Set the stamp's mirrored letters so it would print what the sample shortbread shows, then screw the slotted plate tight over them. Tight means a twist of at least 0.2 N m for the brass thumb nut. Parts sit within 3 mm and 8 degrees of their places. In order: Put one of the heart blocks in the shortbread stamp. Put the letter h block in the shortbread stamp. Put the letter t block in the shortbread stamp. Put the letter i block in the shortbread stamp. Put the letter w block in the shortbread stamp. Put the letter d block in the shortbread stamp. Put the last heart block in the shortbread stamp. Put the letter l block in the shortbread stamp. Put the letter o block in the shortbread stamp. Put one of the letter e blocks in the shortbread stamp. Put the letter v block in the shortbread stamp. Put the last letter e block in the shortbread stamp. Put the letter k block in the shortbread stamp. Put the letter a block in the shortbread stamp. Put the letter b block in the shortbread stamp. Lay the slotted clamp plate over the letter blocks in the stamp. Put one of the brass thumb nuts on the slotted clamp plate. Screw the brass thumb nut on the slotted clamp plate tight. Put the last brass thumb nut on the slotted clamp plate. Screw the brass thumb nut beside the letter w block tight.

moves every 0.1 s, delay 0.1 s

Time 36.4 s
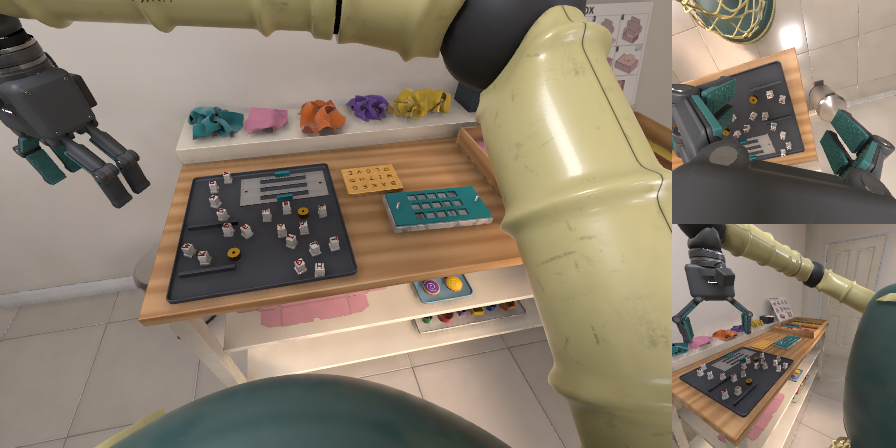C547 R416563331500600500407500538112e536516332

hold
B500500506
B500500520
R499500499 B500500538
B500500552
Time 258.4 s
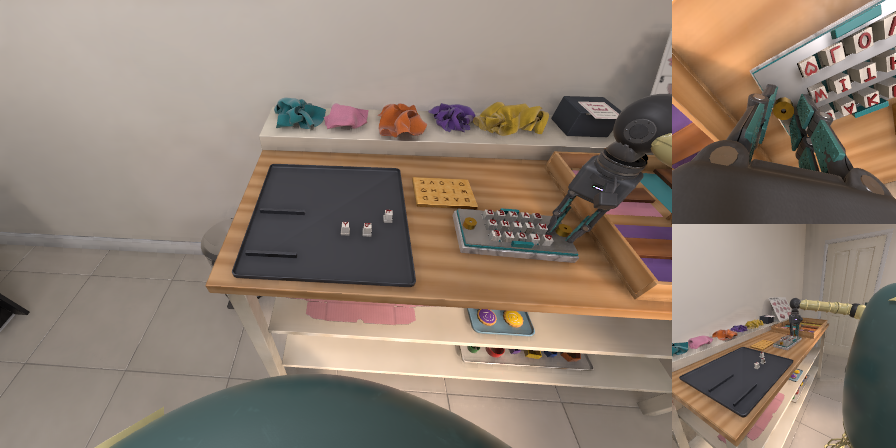C547 R620613358500600500422500563029e674567252

R500500500500448500500
R500500500500449500500
R499499500500449500500e500501500
R499499500500458500500
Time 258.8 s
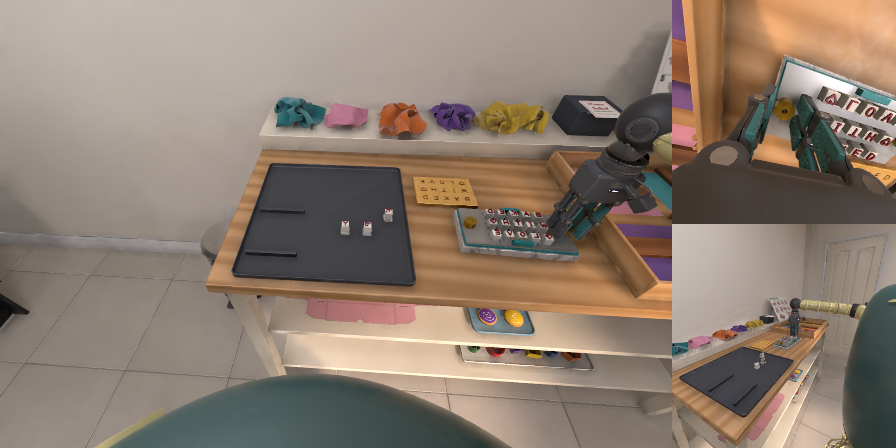C547 R620612358500600500402500482029e675567252

R499500500500478500500
hold
hold
hold
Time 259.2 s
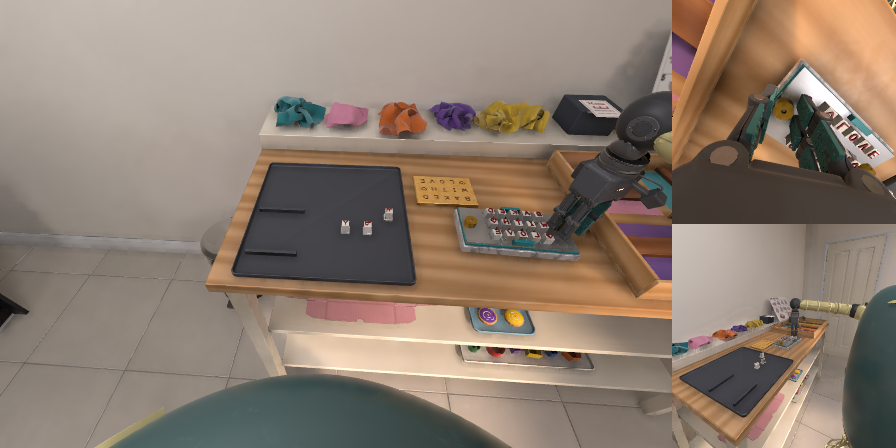C547 R620612358500600500404500471029e675567252

R500500500500500500488
hold
hold
hold
R500499501500510500500
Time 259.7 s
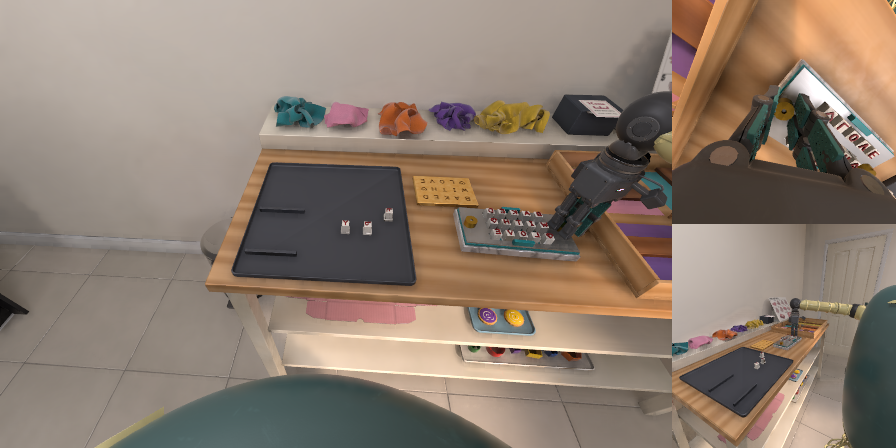C547 R620612358500600500404500471022e675567252

R500499501500531500492e500502501
R499499500500546500500
R499499500500551500500
R499499500500552500500
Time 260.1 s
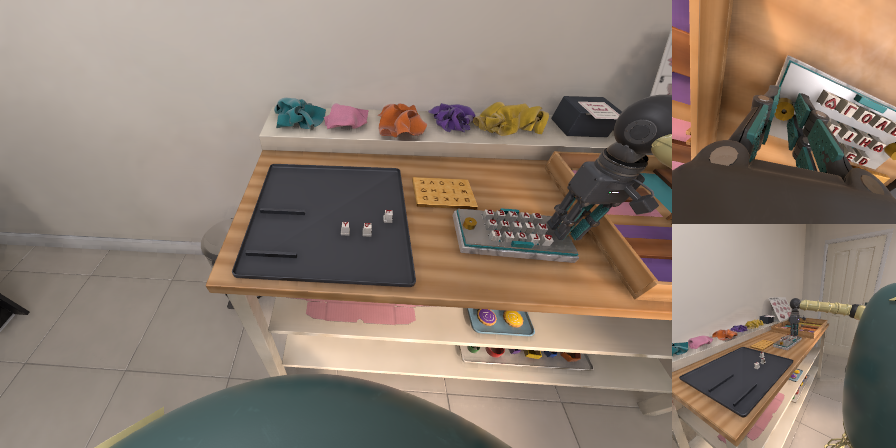C547 R620614358500600500404500529022e675568252

R499499500500552500500e500501500
R499499501500552500500
R499499501500552500500
R499499501500551499500e500499501
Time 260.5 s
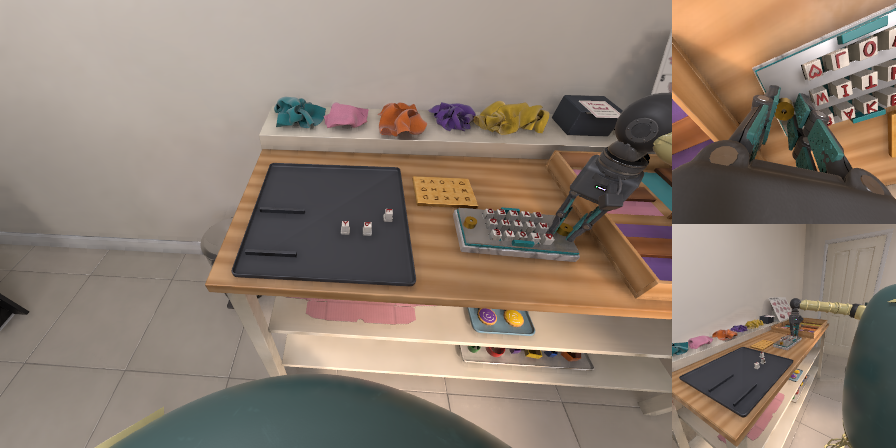C547 R620613358500600500445500584022e674566252

R499499501500552499500
R499499501500552500500
R499499500500552500504
R499499500500552500500e500500500
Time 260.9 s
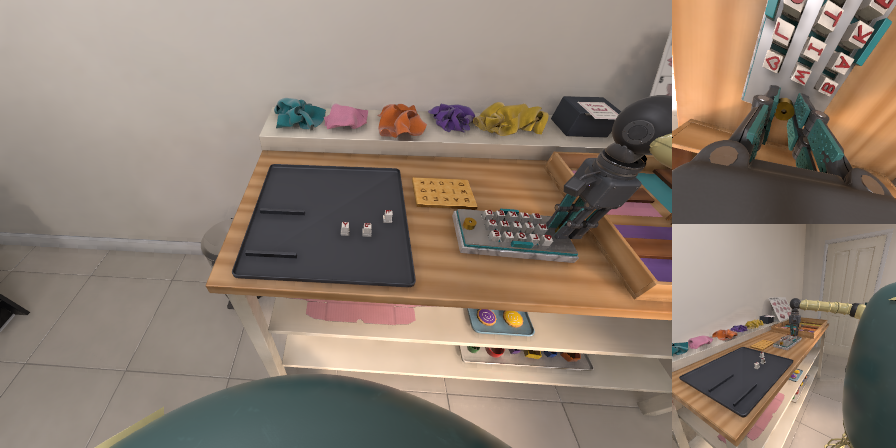C547 R620614358500600500520500598022e674566252

R499499500500552500500
R499499500500552500500
R499499501500552500500e500499500
R499499501500551500500
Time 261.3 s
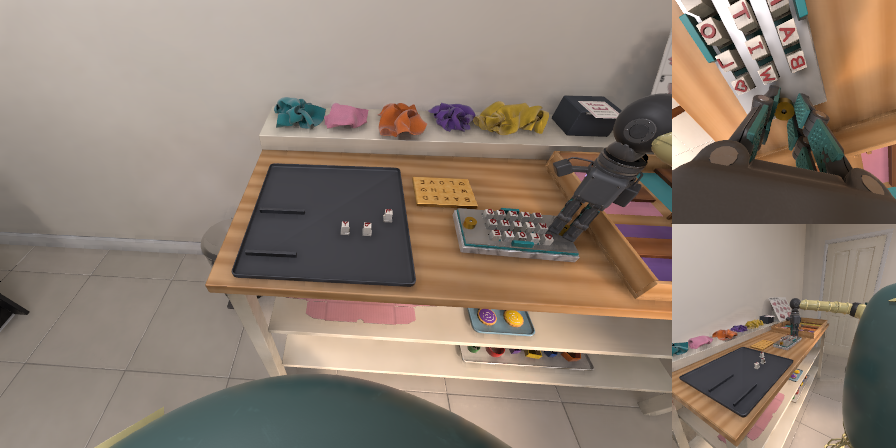C547 R620613358500600500583500555022e674565252

R499499501500551500500
R500499501500552500500e500499500
R500499501500552500500
R500499501500552500500
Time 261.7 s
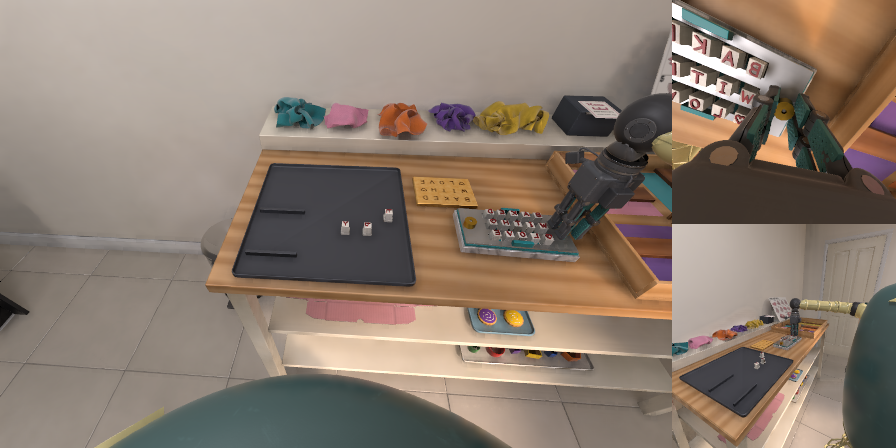C547 R620613358500600499598500481022e674565252

R500499501500552500500e500497499
R500499501500552499500
R500499500500552499500e500500500
R500499500500552499500
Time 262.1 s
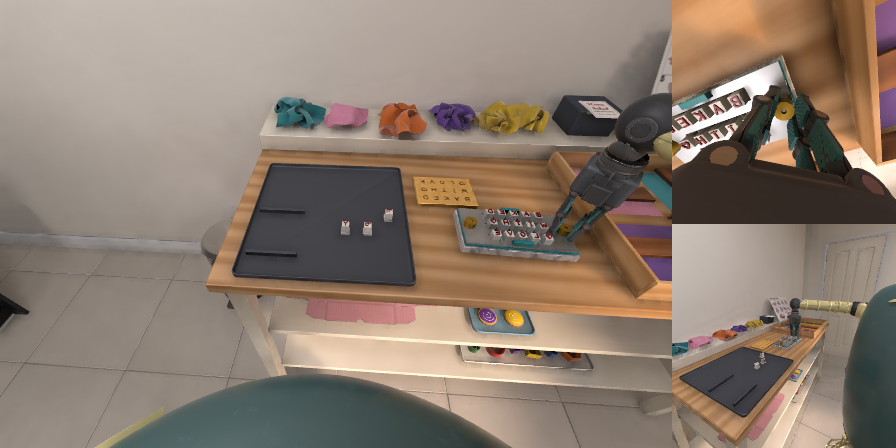C547 R620613358500600499556500417022e674563252

R500499500500552500500
R499500501500552500500e500498500
R499500501500552499500
R499500501500552499500
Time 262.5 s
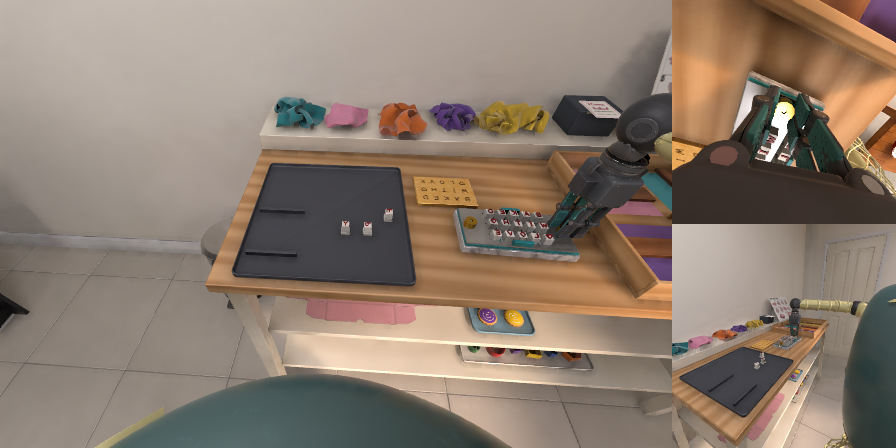C547 R620613358499600500481500402022e674562251

R499500501500548500514e500500500
R499499501500530500507
hold
hold
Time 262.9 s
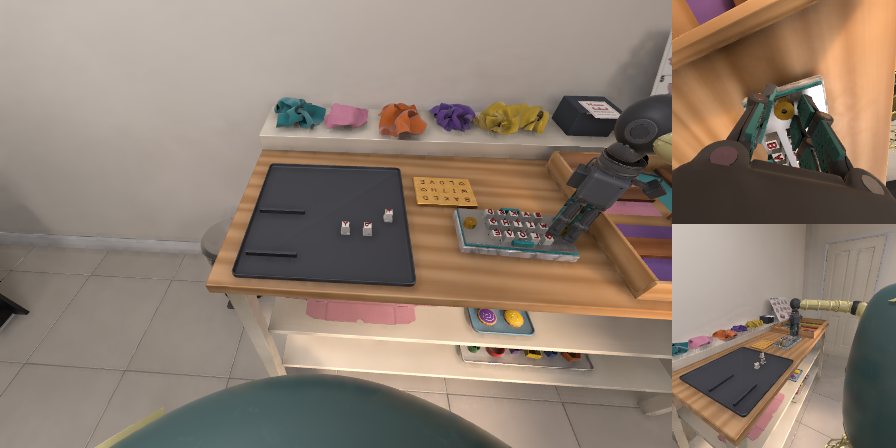C547 R620613359500600500431500427029e674562251

R500500500500496500500
R500500500500478500500
R500500500500459500500
R499499500500450500500e500504501
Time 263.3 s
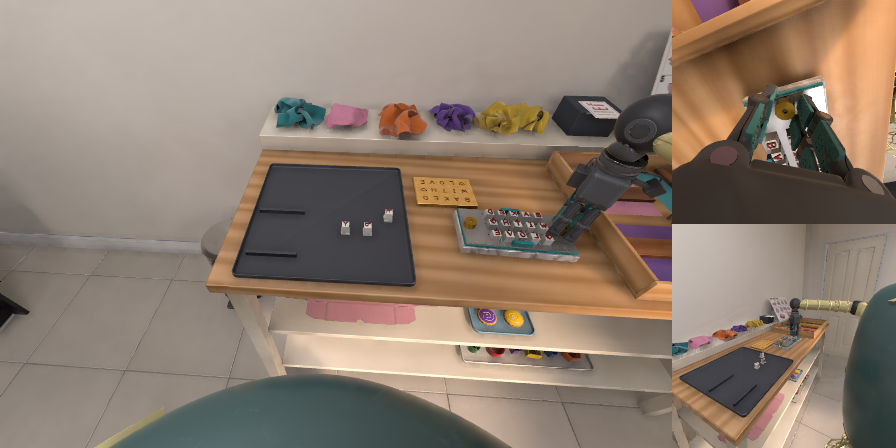C547 R620613359500600500449500414029e674562251

R499499500500448500500
R499500499500448500500
R499500499500448500500e500502500
R499500500500448500500
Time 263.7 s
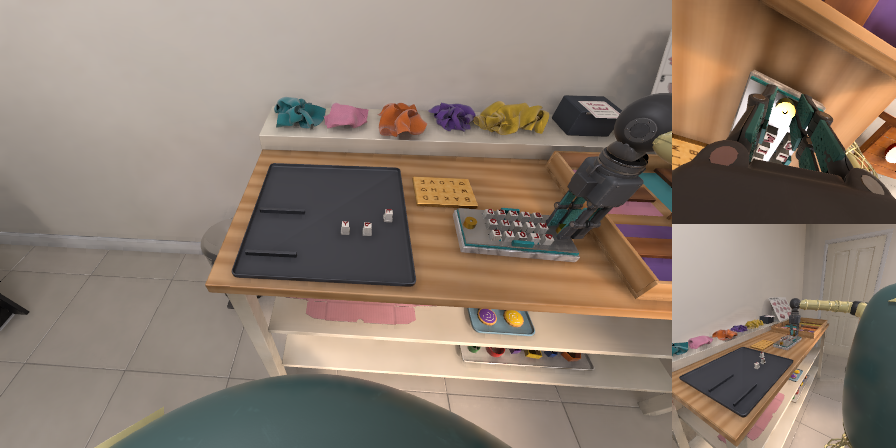C547 R620613358500600500525500403029e674563252

R500500500500448500500e500504501
R500499500500448500500
R500500499500449500500
R499500500500449500500e500504501
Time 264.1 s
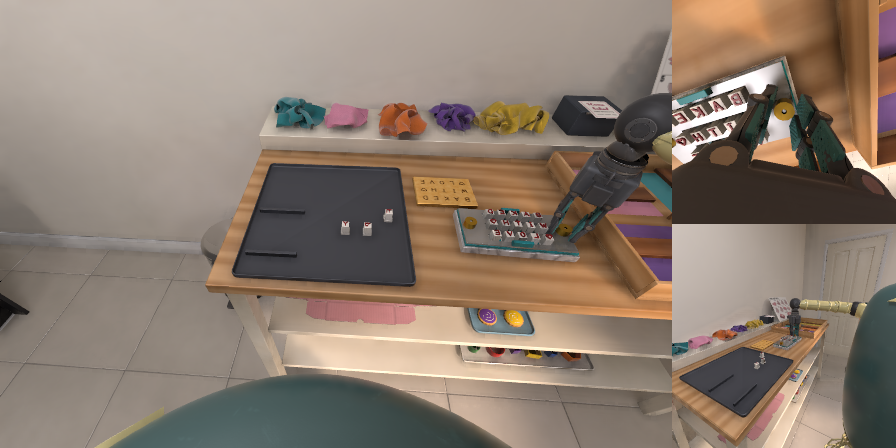C547 R620613358500600500586500449029e674564252

R499499500500448500500
R499500501500448500500
R500499500500449500500e500502500
R500499500500448500500
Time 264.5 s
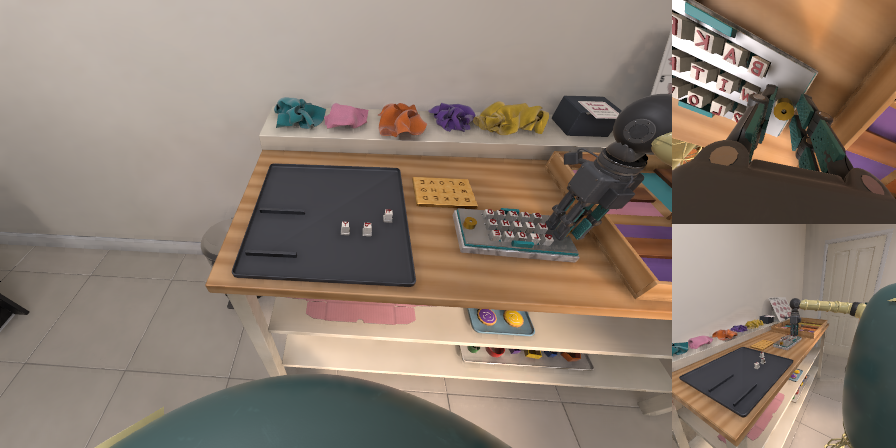C547 R620613359500600500597500524029e674565252

R500500500500448500500e500505501
R499500500500449500500
R499500500500449500500
R500499500500448500500e500503500
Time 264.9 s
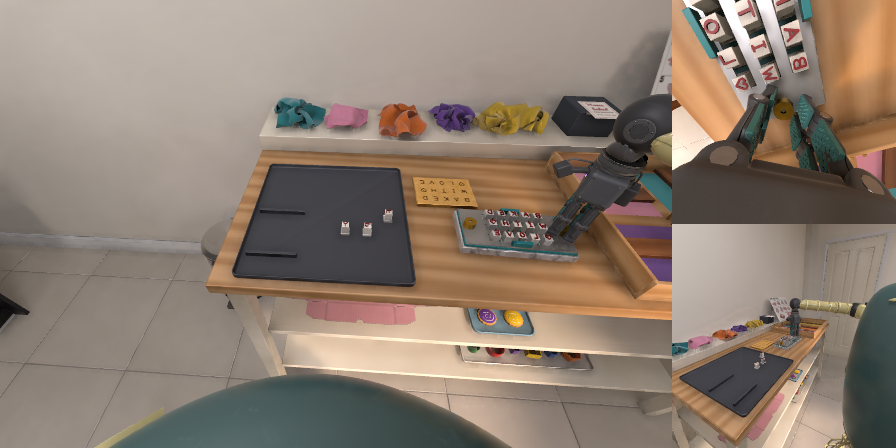C547 R620614358500600500552500586029e674566252

R500499500500448500500
R500501500500448500500
R499499500500448500500e500501500
R499499500500448500500
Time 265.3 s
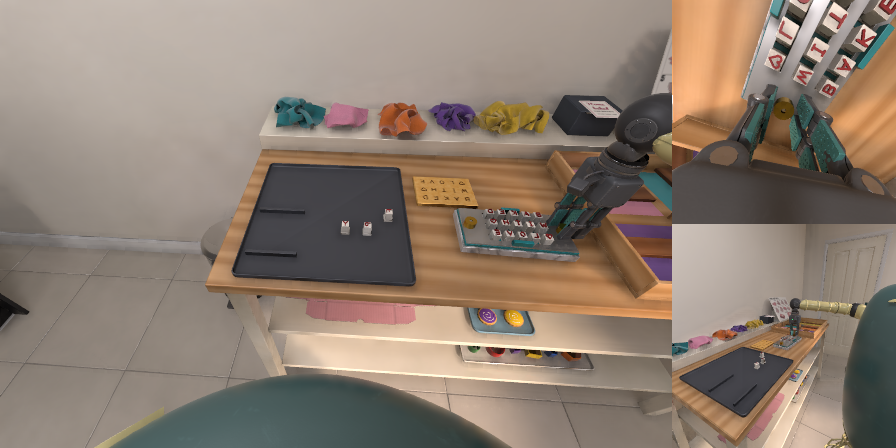C547 R620613358500600500476500597029e674567252

R499500500500448500500
R500500500500449500500e500504501
R499500500500448500500
R499500500500448500500
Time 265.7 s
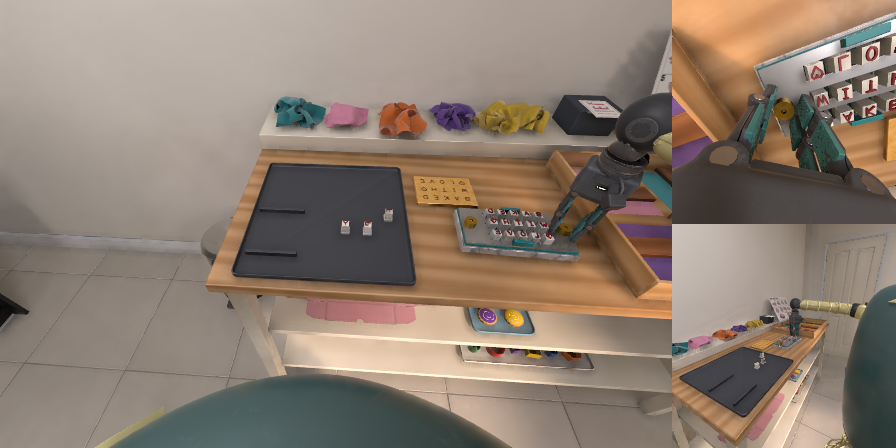C547 R620614358500600500410500543029e675568252

R499500500500449500500e500501500
R499499500500449500500
R500500500500462500500e500502500
R500499500500483500500
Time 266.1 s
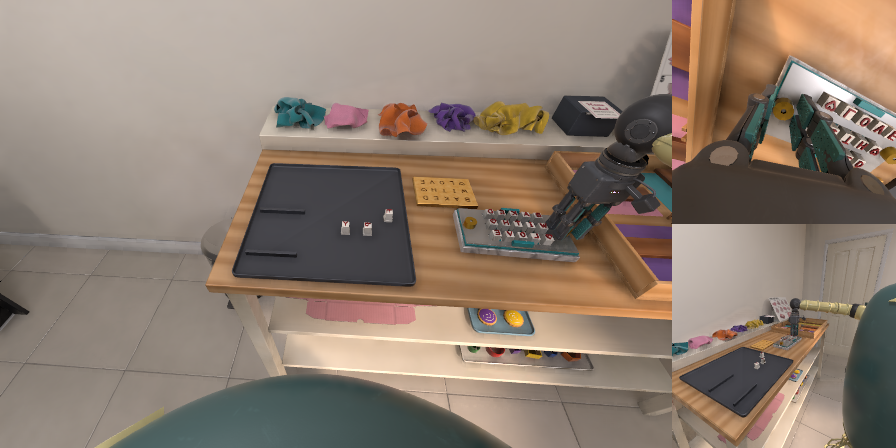C547 R620613358499600500403499475029e675568252

hold
hold
R499500500500500499488
hold
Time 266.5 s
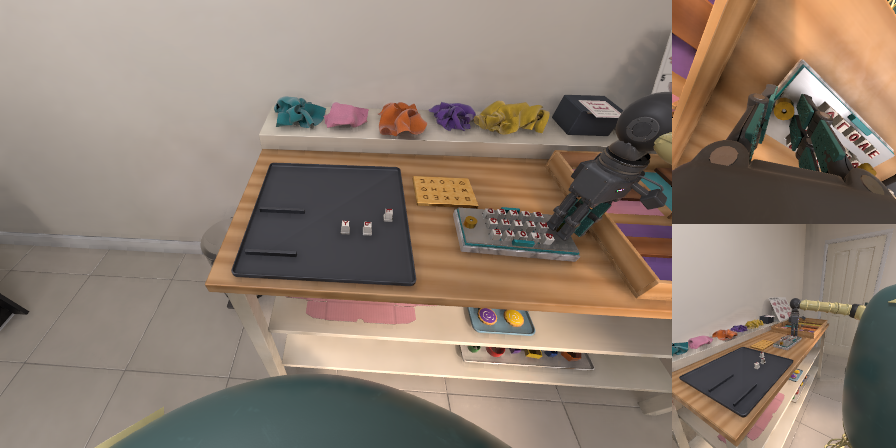C547 R620613358500600500404499471029e675568252

hold
hold
hold
R499500500500514500500
R499500500500535500490e500500500
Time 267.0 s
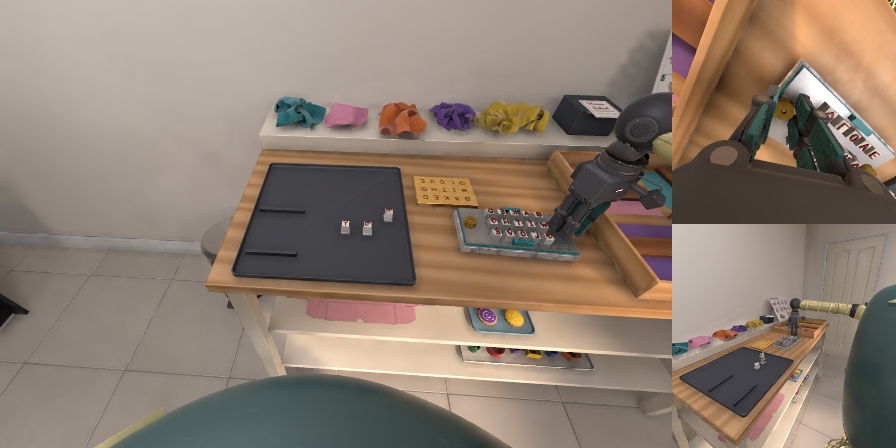C547 R620613358500600500404500474023e674567252

R499500500500547500500
R499500500500551500500e500499500
R499500500500552500500
R499500500500552500500e500499500
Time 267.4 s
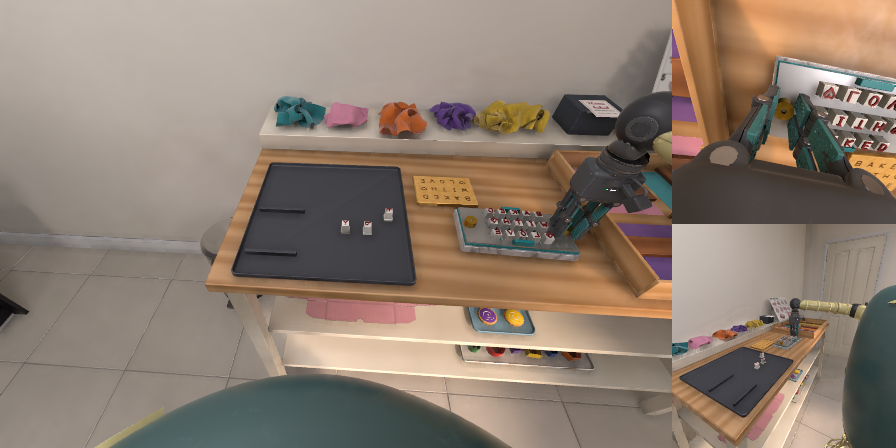C547 R620613358500600500409500542023e674566252

R499500501500552500500
R499500501500552500500e500501501
R499500501500552500500
R499500500500551500500
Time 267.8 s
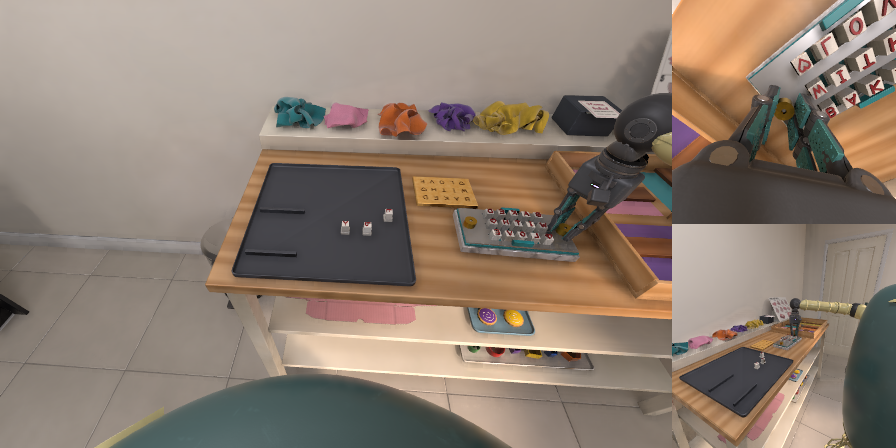C547 R620614358500600500466500594023e674567252

R500500500500551499500e500500500
R500500500500552499500
R500500501500552500500
R499500501500552500500e500498500
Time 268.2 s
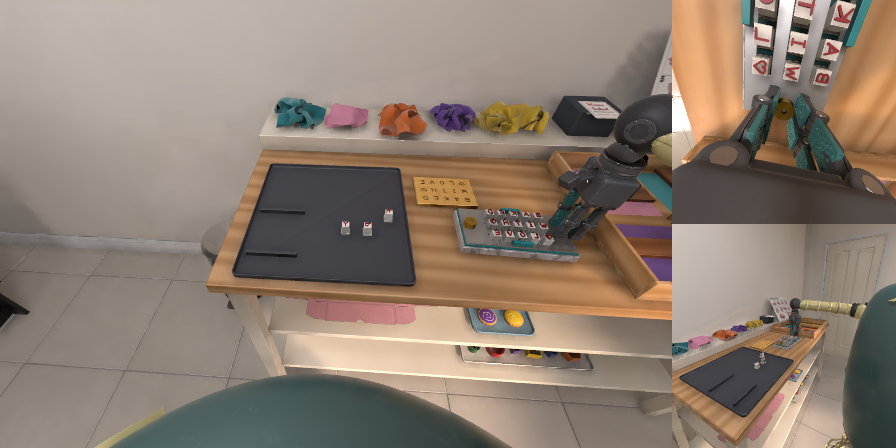C547 R620613358500600500542500591023e674566252

R499500501500552500500
R499500500500552500500
R499500500500552500500e500500500
R499500500500552500500
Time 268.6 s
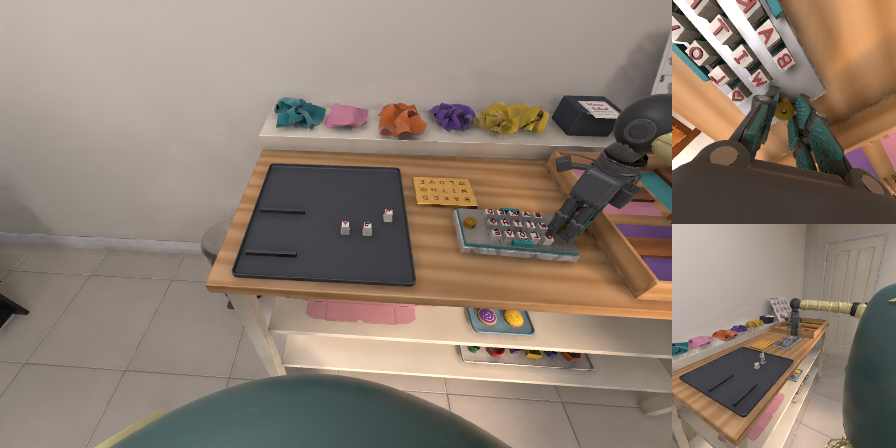C547 R620613358500600500597500525023e675565252

R499500501500552500500
R499500501500552500500e500500500
R499500501500551500500
R500500501500552500500
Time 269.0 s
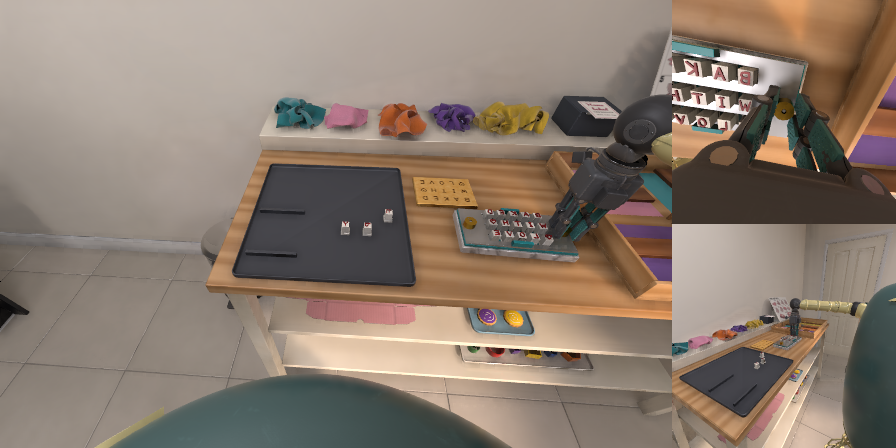C547 R620613358500600500587500450023e674564252

R500500501500552500500e500499500
R500500501500552500500
R500500501500552500500
R500500501500552500500e500499500
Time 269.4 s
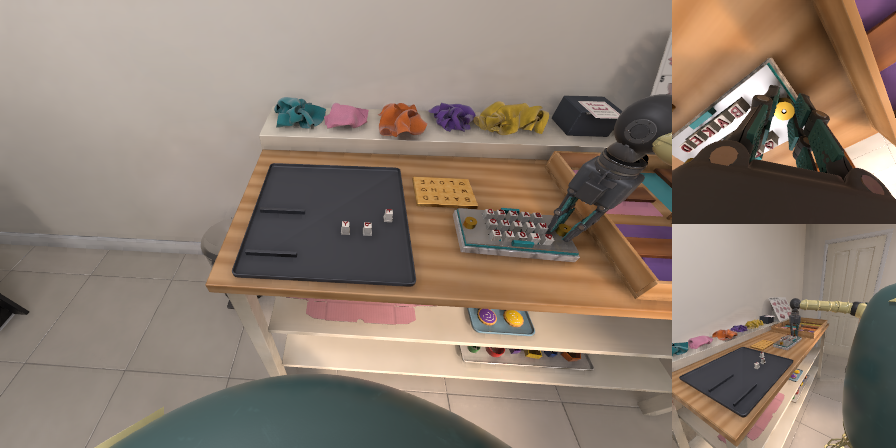C547 R620613358500600500535500406023e674563252

R500500501500552500500
R500500501500552500500
R500500501500552500500e500499500
R500500501500545500514
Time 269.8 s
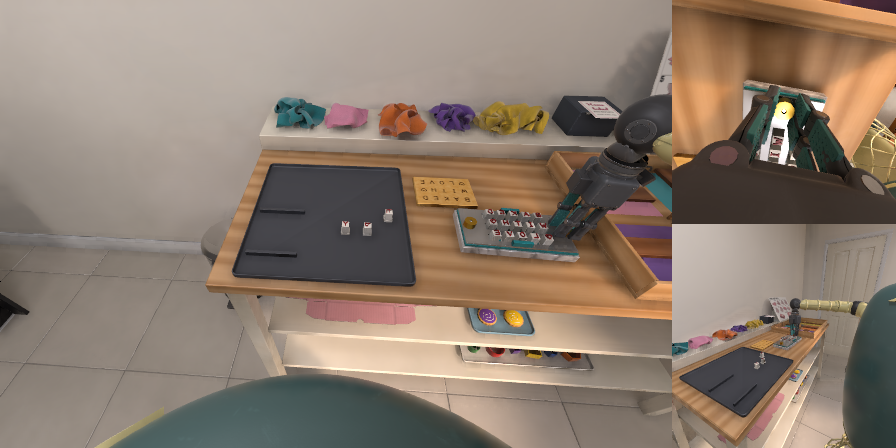C547 R620614358500600500458500409023e674562251

R500500501500525500506
R499500500500508500500
R499499500
R499499500500494500500
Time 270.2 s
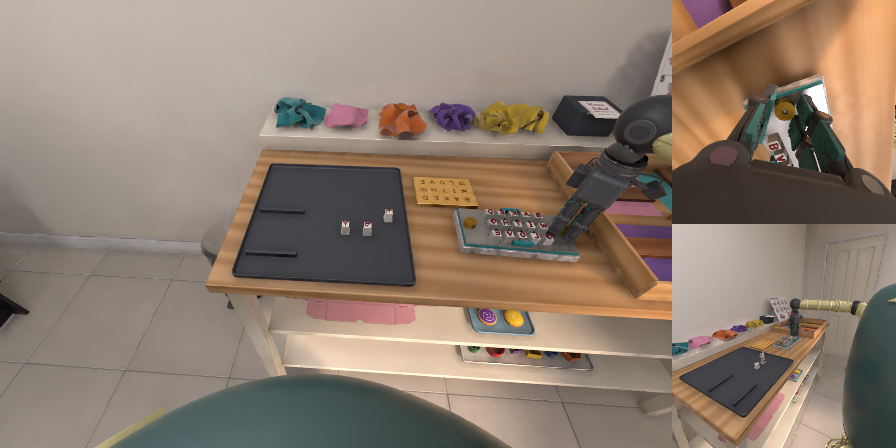C547 R620614358500600500431500427029e674562251

R500499500500474500500
R500499500500456500500e500504501
R499499500500449500500
R499501500500448500500
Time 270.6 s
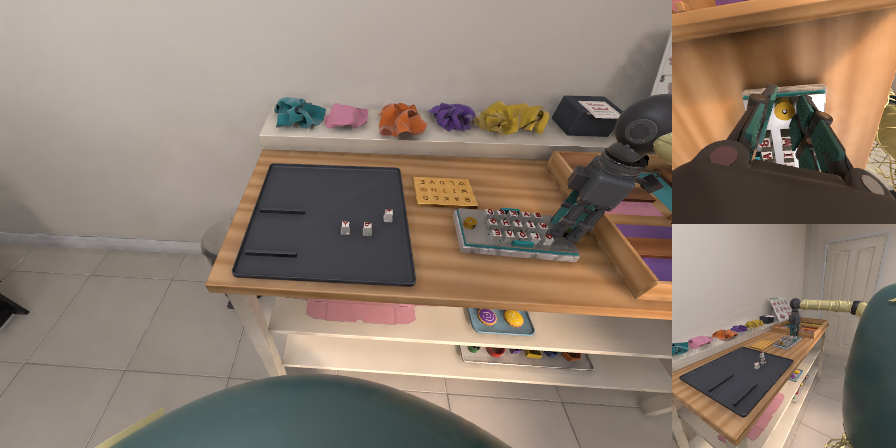C547 R620613359500600500470500405029e674563251

R499500500500448500500e500501500
R499500500500448500500
R500500500500448500500e500504501
R500499500500448500500
